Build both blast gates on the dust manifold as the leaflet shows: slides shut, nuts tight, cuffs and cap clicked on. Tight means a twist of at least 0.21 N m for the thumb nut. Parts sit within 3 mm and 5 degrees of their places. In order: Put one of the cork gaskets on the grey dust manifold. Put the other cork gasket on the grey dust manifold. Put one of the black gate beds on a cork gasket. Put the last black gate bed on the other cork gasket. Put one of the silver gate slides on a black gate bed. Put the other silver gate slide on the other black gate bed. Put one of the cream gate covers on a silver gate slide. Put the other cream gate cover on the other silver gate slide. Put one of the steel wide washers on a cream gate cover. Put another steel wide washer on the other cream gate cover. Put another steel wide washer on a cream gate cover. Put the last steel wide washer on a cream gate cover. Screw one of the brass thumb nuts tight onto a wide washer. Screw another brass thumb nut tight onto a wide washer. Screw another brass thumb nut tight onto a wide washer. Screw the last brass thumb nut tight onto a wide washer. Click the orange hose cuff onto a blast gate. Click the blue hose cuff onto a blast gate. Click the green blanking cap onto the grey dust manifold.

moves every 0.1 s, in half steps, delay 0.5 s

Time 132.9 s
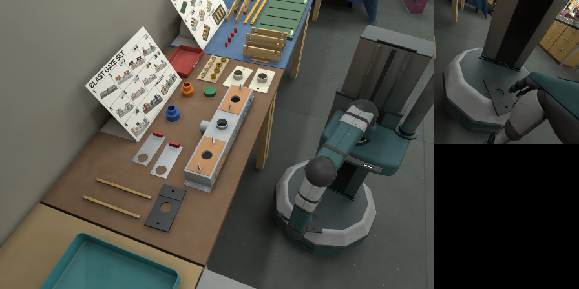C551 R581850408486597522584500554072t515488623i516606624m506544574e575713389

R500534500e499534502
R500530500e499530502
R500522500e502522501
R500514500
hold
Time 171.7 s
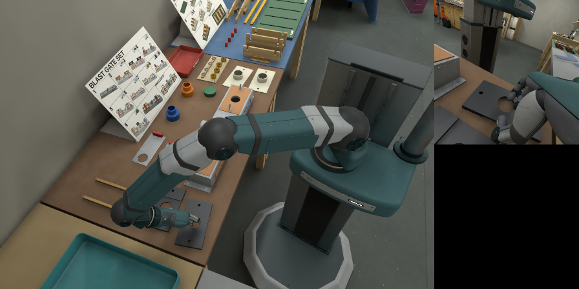C551 R462734363512591540597498474021t516522606i517572608m506543574e495635363

hold
R503500497506508508500t500499500i500501500
R504498493512516517500t500497500i500503500
R506494490519526527500
R509492486523536535500t499497501i499505500
R508492484525544542500t499497501
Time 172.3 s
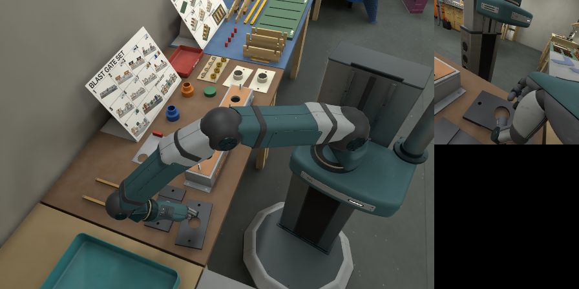C551 R462725363513591540597498474021t516522606i517572608m506543574e497627364

R508492484524552543500t499495502i499505502
R507494485521556544500
R503496487517560543500t499496504i499504505
R502496488512562541500t500497504
R502498488508564540500t500497505i500504506
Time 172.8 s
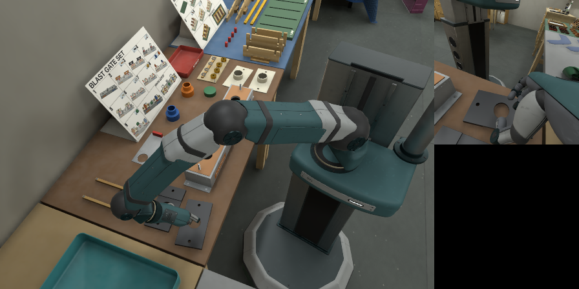C551 R463724361504585553586524455027t516518607i516576608m506543574e502616362

R503498490505564538500t500496506i500503505
R502500491500566537500i500503506
R502500491497568534500t500496507i500503506
R502502491493568533500t500497505
R501502490489568532500t500495506i500504505
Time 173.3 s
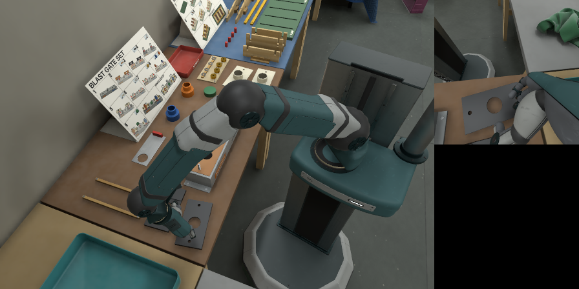C551 R465722357504577564543557430035t515512611i515582613m506543574e508606362

R501502490486568530500t499495504i500505503
R502504491481568529500t500495503
R504506493478568526500t501497501i501503501
R502508494474566525500t501496500i501504500
R502510494472566524500t500494500i500506500
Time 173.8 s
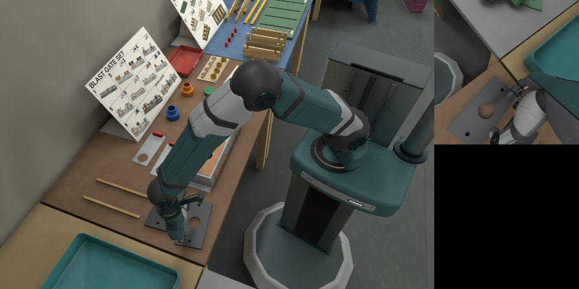C551 R466723354518581556470558424045t515506621i515588623m506543574e516595365

R504510495468564523500
R504512495465564523500t500495500i500504500
R504516495461562522500t500496499i500503499
R504518495459560521500t500495499i500504499
R505518497459554518500
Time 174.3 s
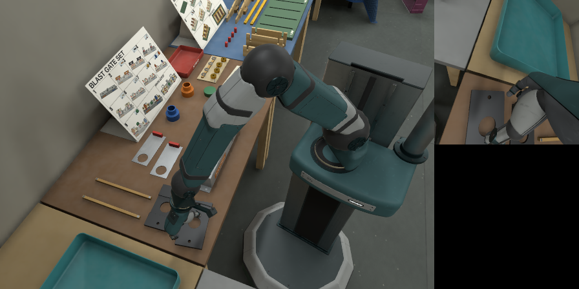C551 R466725350523594525419532452056t516499625i515596625m506543574e520590367

R504516498462546515500t500497499i500503499
R503512500470534511500
R503510500480522509500
R501504498488510505500
R500502500496504502500
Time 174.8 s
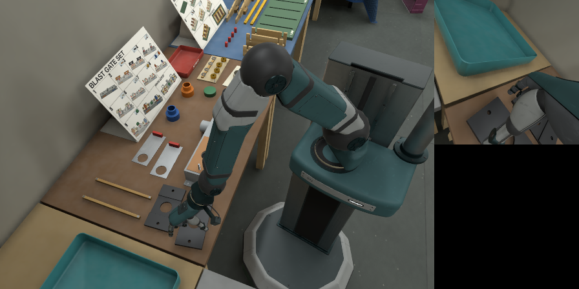C551 R467729348506598483400506499068t515490624i515604624m506543574e517592367

R500500500
hold
hold
hold
hold
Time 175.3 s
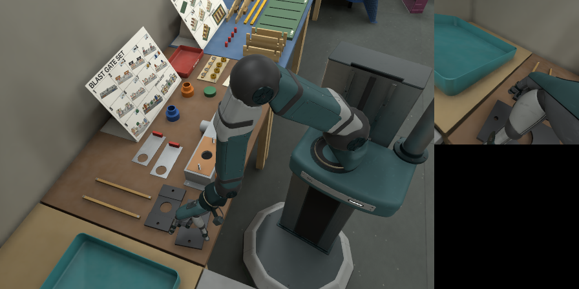C551 R467731346492593463402500521070t515488623i515603624m506543574e514596367

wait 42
R499516502
R497532500
R497538500
R497532500
R499524502
R502520501
R502512501
R500504500
